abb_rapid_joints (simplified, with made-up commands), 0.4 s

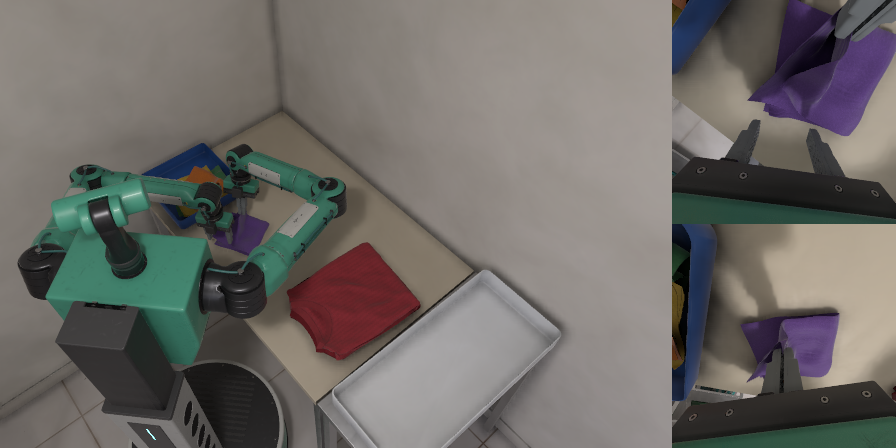R joints 82 28 -95 88 -81 87 68, 567 -99 68, -29 4 -96, -14 -99 0, 2. L joints 75 14 -92 107 -106 89 -94, 452 -47 57, 0 0 -100, -13 -99 0, 60. Torso joints 640. Base. Camera -599 -552 1543, 61 7 -79, 11 -99 0
T_ROB_R: MoveAbsJ [82.1,27.6,-94.8,88.3,-81.4,87.4,68.1], v10, fine, tool0;
T_ROB_R: g_MoveTo 1.7;
T_ROB_L: MoveAbsJ [75.4,13.7,-92.1,106.8,-105.6,88.6,-94.0], v10, fine, tool0;
T_ROB_L: g_MoveTo 60.1;
Set_torso [640.1];
Set_base [0.0,0.0,0.0];

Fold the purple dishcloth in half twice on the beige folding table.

T_ROB_R: MoveAbsJ [82.1,27.6,-94.9,88.3,-81.4,87.5,68.1], v10, fine, tool0;
T_ROB_R: g_MoveTo 0.0;
T_ROB_L: MoveAbsJ [75.9,14.2,-92.5,107.2,-107.3,88.3,-94.0], v30, fine, tool0;
T_ROB_L: g_MoveTo 68.1;
